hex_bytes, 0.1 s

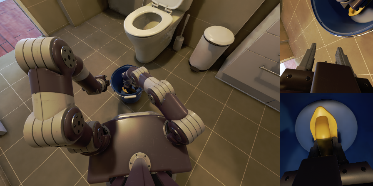R -96 896 484, 0 100 0, 44 0 90, 30. L -237 625 406, -7 74 67, 8 67 -74, 50. Camera 972, 0 89 45, 100 0 0

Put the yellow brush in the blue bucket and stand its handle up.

7FD7FD811800800800C8580080080080080080077F
